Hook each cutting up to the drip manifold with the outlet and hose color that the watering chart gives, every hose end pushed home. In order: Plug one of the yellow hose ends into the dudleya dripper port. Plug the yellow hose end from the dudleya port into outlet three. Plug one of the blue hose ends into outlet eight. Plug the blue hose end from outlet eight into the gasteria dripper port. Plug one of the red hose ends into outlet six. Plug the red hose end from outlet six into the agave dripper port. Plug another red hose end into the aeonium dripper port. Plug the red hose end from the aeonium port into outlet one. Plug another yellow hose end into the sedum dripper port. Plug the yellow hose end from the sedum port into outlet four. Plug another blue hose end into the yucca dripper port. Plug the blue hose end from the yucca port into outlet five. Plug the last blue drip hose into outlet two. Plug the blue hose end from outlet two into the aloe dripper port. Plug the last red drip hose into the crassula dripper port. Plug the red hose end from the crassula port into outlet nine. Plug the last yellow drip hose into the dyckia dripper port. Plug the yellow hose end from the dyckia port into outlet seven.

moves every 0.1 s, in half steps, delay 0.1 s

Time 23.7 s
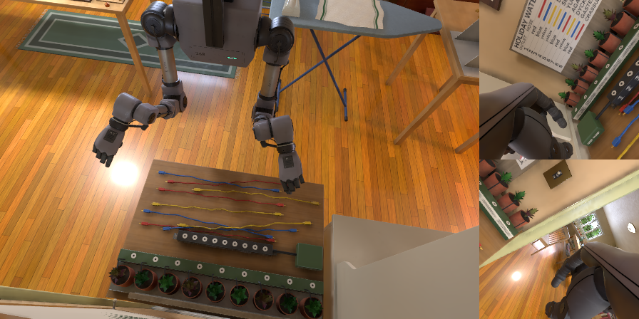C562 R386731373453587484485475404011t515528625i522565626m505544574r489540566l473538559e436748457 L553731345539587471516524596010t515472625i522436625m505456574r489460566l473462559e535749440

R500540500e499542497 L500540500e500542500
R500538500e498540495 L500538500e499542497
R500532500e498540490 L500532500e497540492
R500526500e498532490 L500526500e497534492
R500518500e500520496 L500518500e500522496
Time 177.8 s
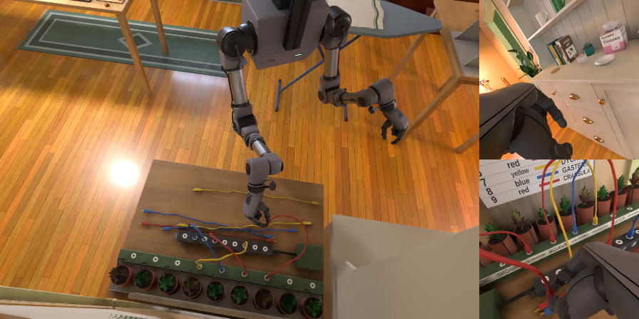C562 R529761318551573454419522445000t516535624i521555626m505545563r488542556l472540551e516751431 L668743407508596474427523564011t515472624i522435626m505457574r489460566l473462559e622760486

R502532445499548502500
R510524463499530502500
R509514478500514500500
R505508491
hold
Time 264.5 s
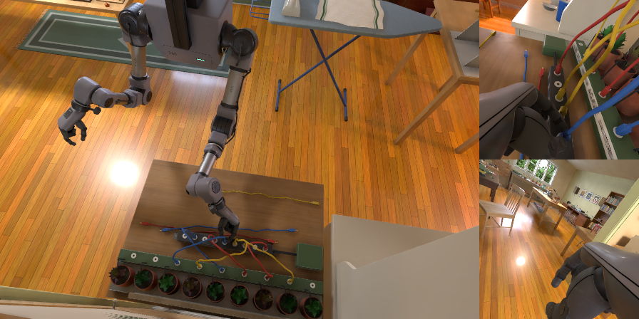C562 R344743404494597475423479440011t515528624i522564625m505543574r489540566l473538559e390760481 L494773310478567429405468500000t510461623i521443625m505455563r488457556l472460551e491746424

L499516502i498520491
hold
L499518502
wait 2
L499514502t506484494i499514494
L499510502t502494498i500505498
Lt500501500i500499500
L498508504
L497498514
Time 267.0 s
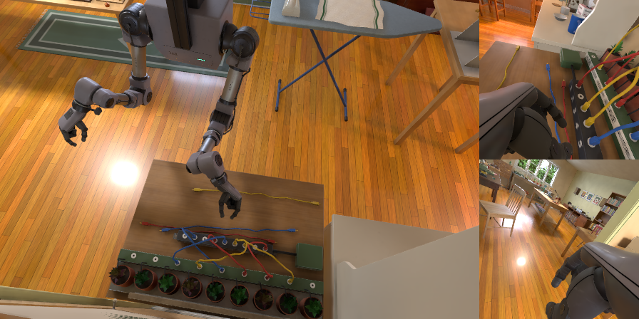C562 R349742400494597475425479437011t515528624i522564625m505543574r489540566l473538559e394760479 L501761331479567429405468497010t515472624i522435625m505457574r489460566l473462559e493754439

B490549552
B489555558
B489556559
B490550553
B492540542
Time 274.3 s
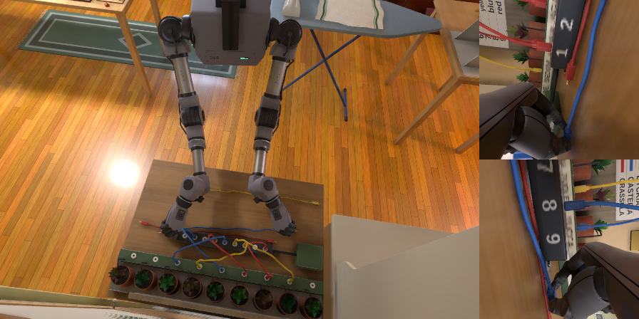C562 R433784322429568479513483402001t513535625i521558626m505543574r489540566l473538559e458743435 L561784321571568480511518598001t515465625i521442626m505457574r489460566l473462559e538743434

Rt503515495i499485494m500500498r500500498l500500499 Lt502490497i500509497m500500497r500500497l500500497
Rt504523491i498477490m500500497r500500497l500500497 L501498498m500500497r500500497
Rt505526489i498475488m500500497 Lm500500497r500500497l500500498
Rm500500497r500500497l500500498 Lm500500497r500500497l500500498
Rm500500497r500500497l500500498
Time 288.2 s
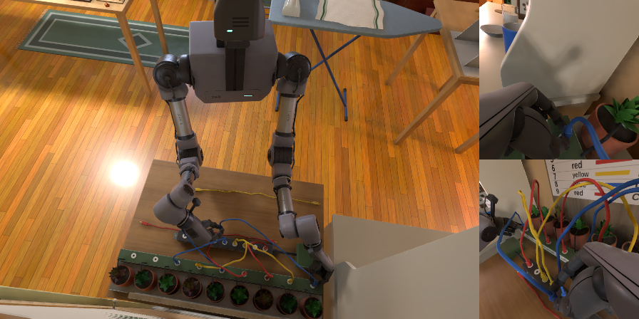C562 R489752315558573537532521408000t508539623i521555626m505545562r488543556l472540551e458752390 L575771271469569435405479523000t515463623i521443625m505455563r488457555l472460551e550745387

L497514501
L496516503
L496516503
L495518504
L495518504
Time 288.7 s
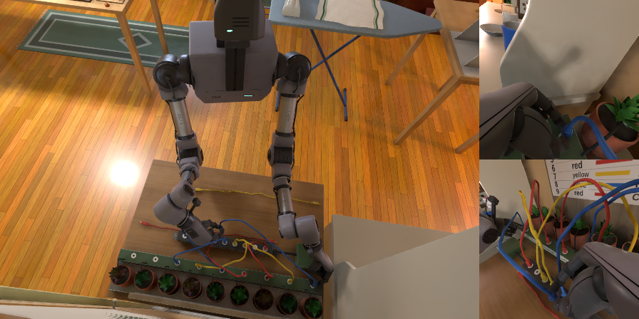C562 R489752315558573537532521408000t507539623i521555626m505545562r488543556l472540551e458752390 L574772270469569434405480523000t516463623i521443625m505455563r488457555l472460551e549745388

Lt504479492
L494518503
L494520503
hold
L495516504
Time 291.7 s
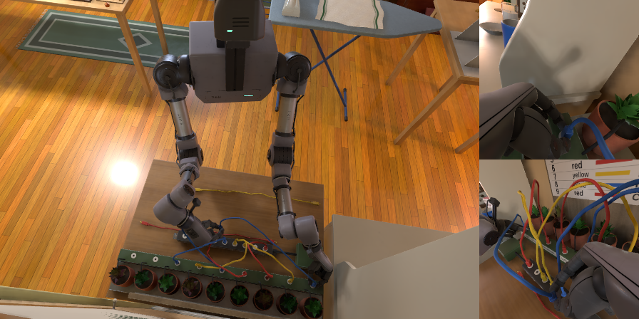C562 R489751314558573536532521408000t507540623i521554625m505545562r488543556l472540551e458752390 L574773271469569434405479523002t516465624i521441625m505455563r488457555l472460551e549747389

L512466560t500502500i500500499
L518450575t500505500i500496500m500501503r500501503l500501502
L522446588t500505500m500501506r500501505l501502505
L524448601501502498500i500496501r500501505l501502507
L528454611504506493500m500500506r500501506l500501505
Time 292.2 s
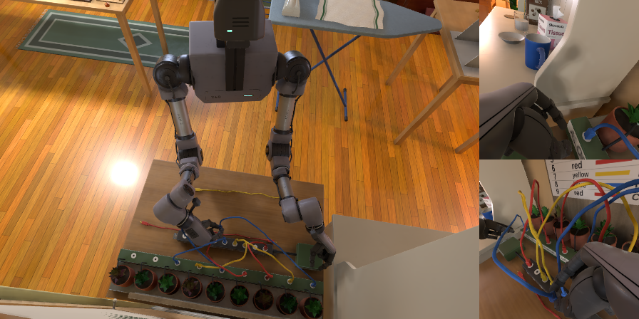C562 R488751315558573537532521408000t506540623i521554625m505545562r488543556l472540551e458752390 L578762290469569435405479523008t516470624i522438625m505456567r488458559l473462554e549755403

L531460610508514484500t499501501m500500505r500501505l500500504
L531458597514528469500m500500505r500501504
L527454579519540454500i500499500
L521456558523546447500r500500501
L518460548524546445500r500500501
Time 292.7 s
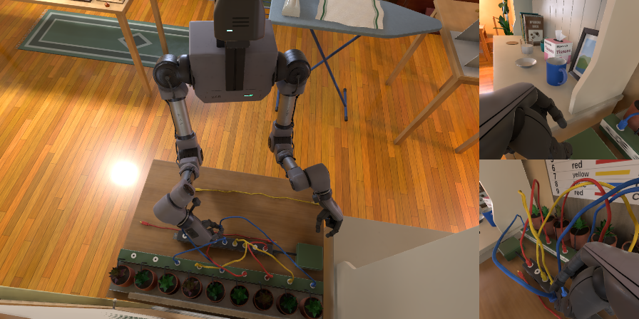C562 R489752315558572537532521408000t506540623i521554625m505545562r488543556l472540551e458752390 L586751315477583449410501543011t515472625i522436625m505456574r489460565l473462559e555760414

L517464541523544447500
L514470534519536456500
L509478525514526469500
L507486517509518478500
L504494509506510488500
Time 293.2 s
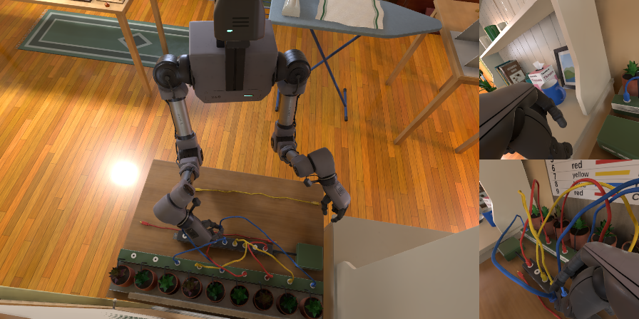C562 R488752315558573537532521408000t506540623i521554625m505545562r488543556l472540551e458752390 L590744325499595469433523571011t515472625i522435625m505456574r489460566l473462559e557760414

hold
hold
hold
B498503503
B494511511
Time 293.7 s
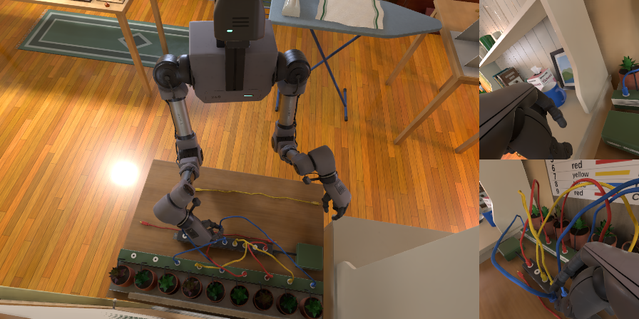C562 R488752315558573537532521408000t506540623i521554625m505545562r488543556l472540551e458752390 L590743326502596471436523573011t515472625i522435625m505456574r489460566l473462559e557760413

B488523523
B482535534
B477545544
B473552551
B471555555
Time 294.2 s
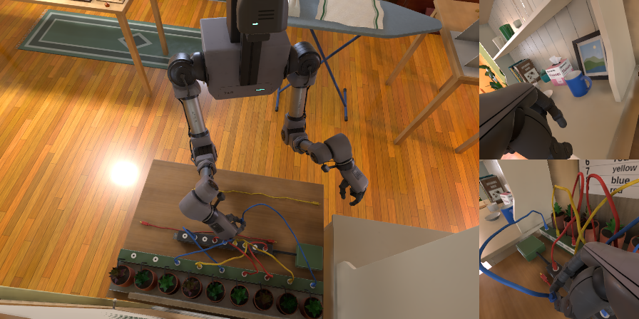C562 R519751324554573543542521412000t506540623i521554625m505545562r488543556l472540551e484752397 L619743347505596471428523566011t515472625i522435625m505456574r489460566l473462559e579760433

B470556556
B470554555
B473549550
B478541541
B484533532
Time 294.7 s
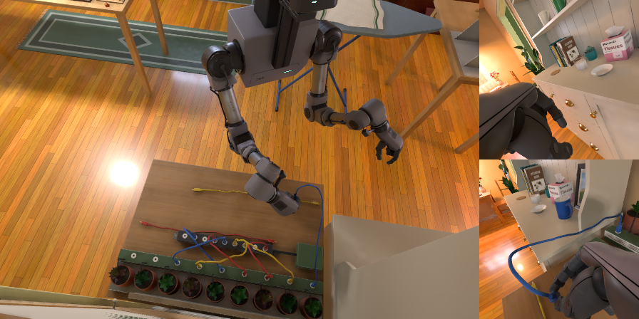C562 R569752349544572553559521422000t506540623i521554625m505545562r488543556l472540551e519752413 L663743391510596473417523551011t515472625i522435625m505456574r489460566l473462559e606760466

B490521520
B496509509
hold
hold
hold
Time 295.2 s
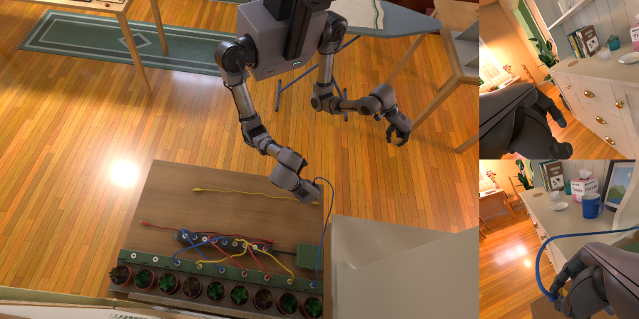C562 R580752356542573555562521425000t506540623i521554625m505545562r488543556l472540551e525752416 L672744403512596473415523546011t515472625i522435625m505456574r489460566l473462559e610760473

hold
hold
hold
hold
hold
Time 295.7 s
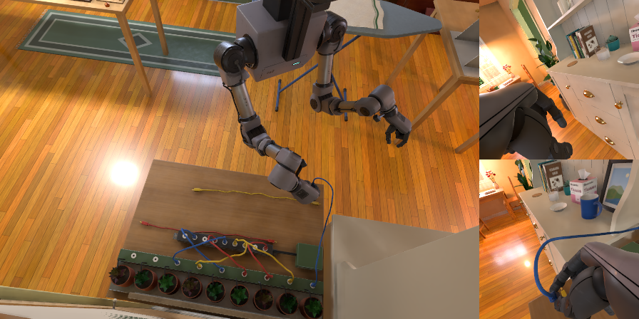C562 R580752356542573555562521425000t506540623i521554625m505545562r488543556l472540551e525752416 L672743403512596473415523546011t515472625i522435625m505456574r489460566l473462559e610760473

hold
hold
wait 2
R498500499500502500500
R484502492500514500500
R466504483500530500500
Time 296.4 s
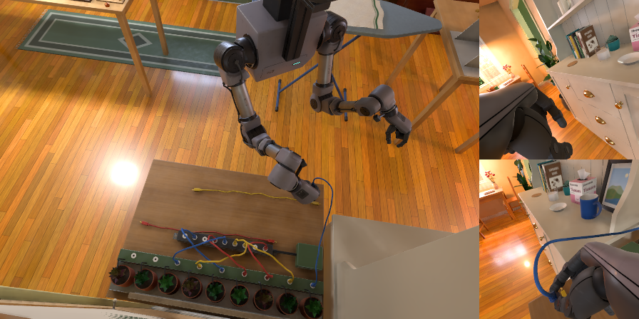C562 R579752356544573553559521422000t506540623i521554625m505545562r488543556l472540551e524752417 L672743403512596473415524546011t515472625i522435625m505456574r489460566l473462559e610760473

R448506475500548500500
R435508469500562500500
R427510462500570500500
R424510460500576500500
R424510460500578500500
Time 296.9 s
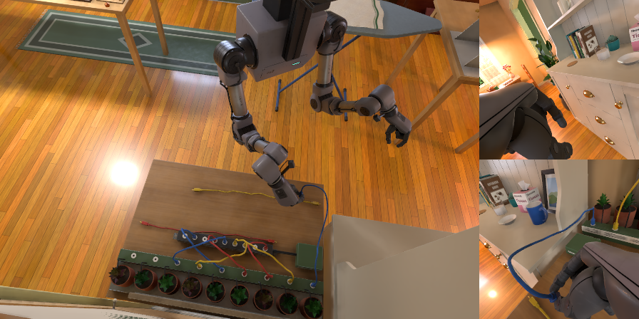C562 R563754345566572522509521403000t506540623i521554625m505545562r488543556l472540551e514759426 L672743403512596473415523546011t515472625i522435625m505456574r489460566l473462559e610760473

R425510461500580500500
R428510460499580502500
R431510460499580502500
R431510460499582502500
R434510461499582502500
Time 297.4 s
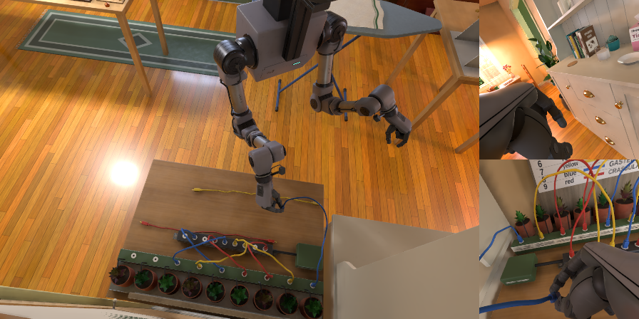C562 R545756334565572477448521418000t505540623i521553625m505545562r488543556l472540551e515761434 L672743403512596473415523546011t515472625i522435625m505456574r489460566l473462559e610760473

R438512463499582502500
R442512461500582500500
R449512460500582500500
R457514457499580502500
R470522453501580503500
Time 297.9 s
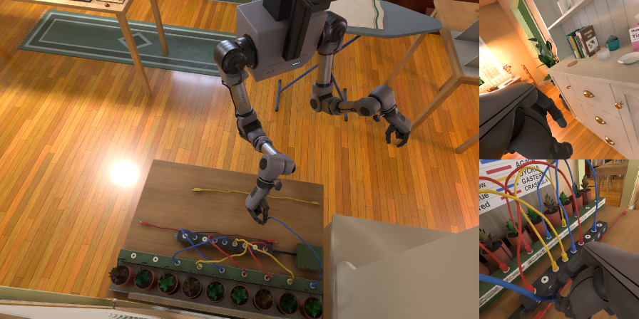C562 R527759321529572437404522481000t505540623i521553625m505545562r488543556l472540551e522757427 L672744403512596473415524546011t515472625i522435625m505456574r489460566l473462559e610760473

R482526452502576501500
R494524459500562500500
R503522468500548500500
R507516481502530501500
R507510490502516501500
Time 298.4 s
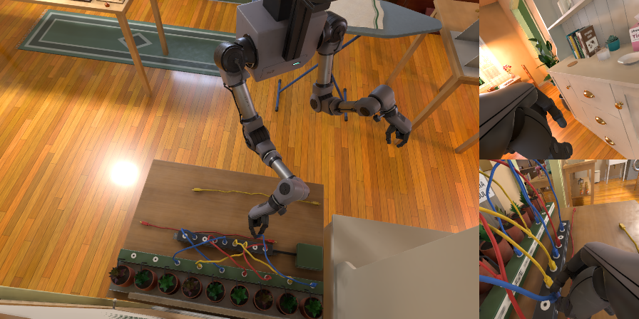C562 R524765312494573431407521530000t505540623i521553625m505545562r488543556l472540551e528747411 L672743403512596473415524546011t515472625i522435625m505456574r489460566l473462559e610760473

R505506496
hold
hold
hold
hold
R488506485496498473500
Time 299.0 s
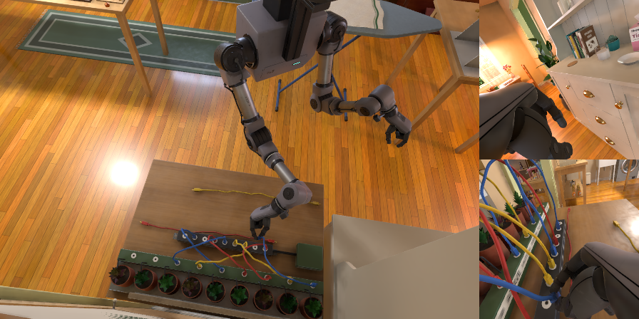C562 R525766311493573432408521532000t505540623i521553625m505545562r488543556l472540551e529747410 L672743403512596473415523546011t515472625i522435625m505456574r489460566l473462559e610760473

R479510471493496449500
R476510467493494449500
R485512477495494461500
R495512488499498477500t513522492i498479490
R499510497
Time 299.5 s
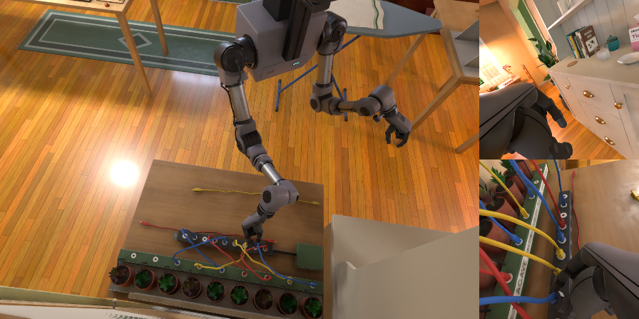C562 R522769305520567429420554528000t505540623i521553625m505545562r488543556l472540551e517749407 L672744403512596473415523546011t515472625i522435625m505456574r489460566l473462559e610760473

R500510500
R500512500
R500512500
R500512500
R500510500
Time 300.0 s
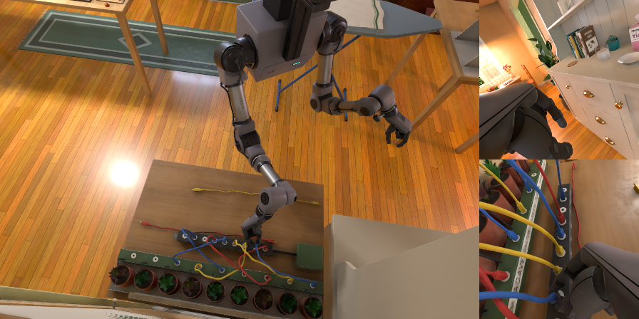C562 R522771305521567429421554528000t505540623i521553625m505545562r488543556l472540551e517749407 L672743403512596473415523546011t515472625i522435625m505456574r489460566l473462559e610760473

hold
hold
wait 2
R501508503
R501512503
R499514502
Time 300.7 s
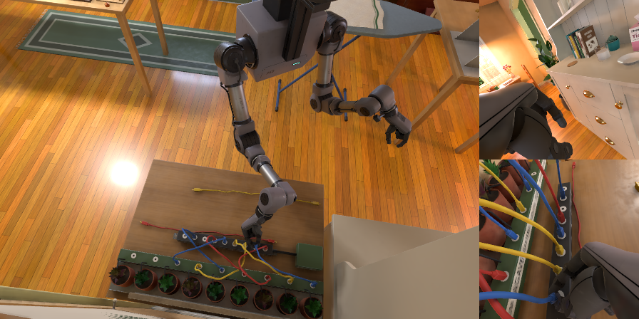C562 R522773305521567428421554528000t505539623i521552625m505545562r488543556l472540551e517750408 L672743403512596473415523546011t515472625i522435625m505456574r489460566l473462559e610760473

R499516502
hold
R501516503t514524491i498482490
hold
hold
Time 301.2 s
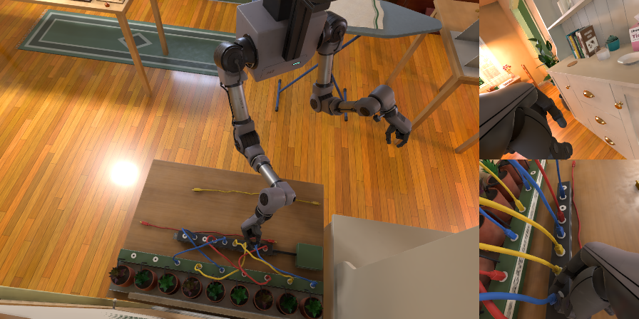C562 R522773305521566428421554528000t505538623i521551624m505545562r488543556l472540551e517750408 L672743403512596473415523546011t515472625i522435625m505456574r489460566l473462559e610760473

R502514501
hold
R502516501
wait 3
Rt515525490i499484492
hold
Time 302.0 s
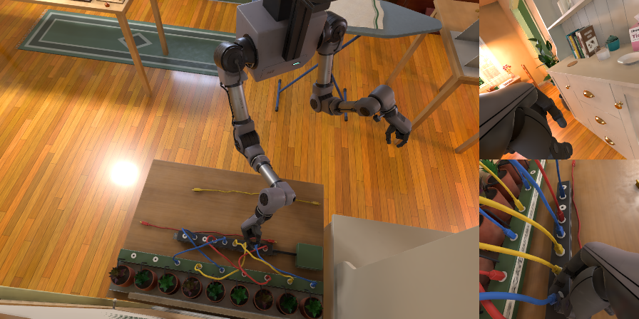C562 R522774305521566428421555528000t505538624i521551624m505545562r488543556l472540551e517750408 L672744403512596473415523546011t515472625i522435625m505456574r489460566l473462559e610760473

hold
R500500500
R500484500
R500470500
R501460503t513523491i498479490
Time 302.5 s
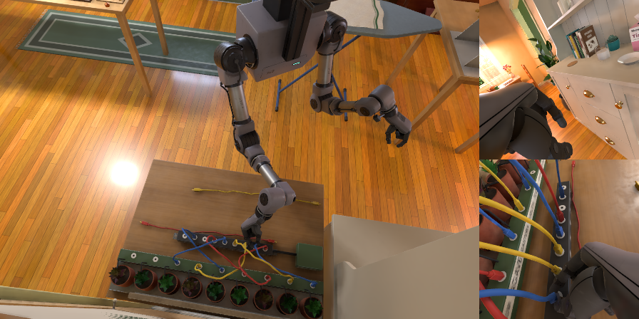C562 R522773305521568429421554528000t506540623i521554625m505545562r488543556l472540551e517750407 L672744403512596473415523546011t515472625i522435625m505456574r489460566l473462559e610760473

R505464516
R512482529502498501500
R512494529
R509500518
R503500506
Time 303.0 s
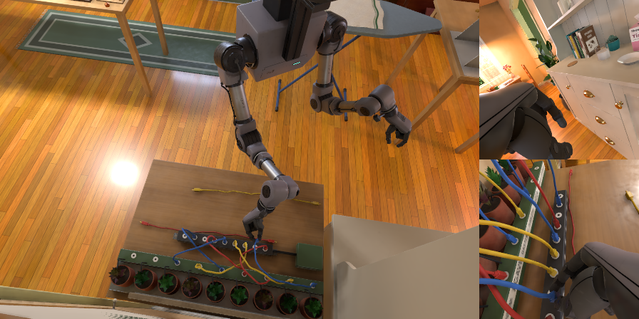C562 R524766309521568429420554527000t506540623i521554626m505545562r488543556l472540551e519750410 L672743403512596473415523546011t515472625i522435625m505456574r489460566l473462559e610760473

hold
hold
hold
hold
R496506491500502504500
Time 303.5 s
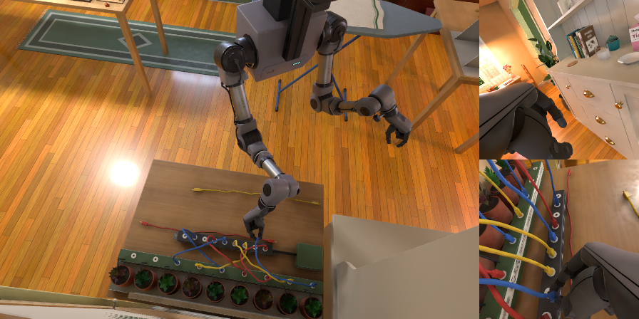C562 R524766310521568429420554528000t506540623i521554626m505545562r488543556l472540551e519751411 L672743403512596473415523546011t515472625i522435625m505456574r489460566l473462559e610760473

R492510480498504508500
R491512478497504510500
R492510485496502507500
R495512493
R498512499
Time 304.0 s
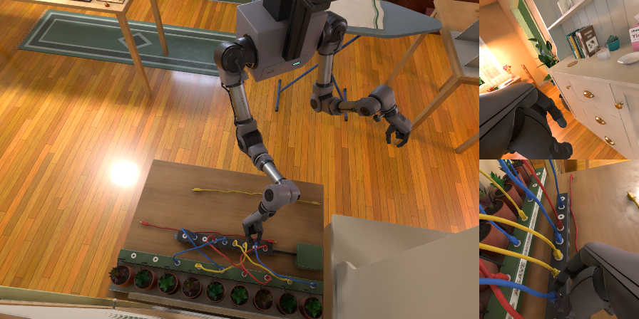C562 R522769306515567428418549528000t506540623i521554626m505545562r488543556l472540551e519749409 L672743403512596473415523546011t515472625i522435625m505456574r489460566l473462559e610760473

R500512500
R500512500
R500512500
R500512500
hold
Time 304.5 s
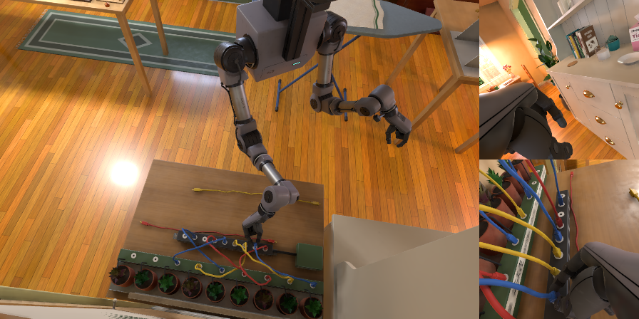C562 R522771306515567427418549528000t506540623i521554626m505545562r488543556l472540551e519750409 L672743403512596473415523546011t515472625i522435625m505456574r489460566l473462559e610760473

R501510503
hold
hold
R501502503
R501494503
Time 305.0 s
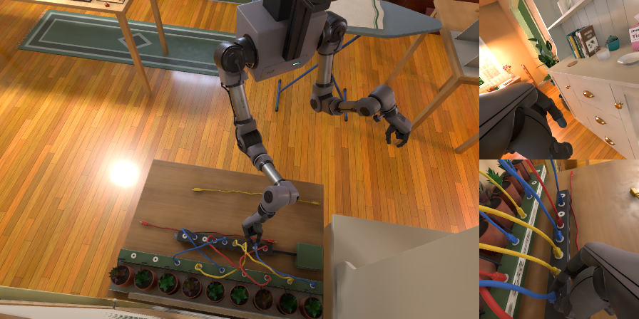C562 R522771306515567427418550528000t506539623i521553625m505545562r488543556l472540551e519750409 L672743403512596473415523546011t515472625i522435625m505456574r489460566l473462559e610760473

R501490498
R499490493
R499496493
R500500496
R501506498
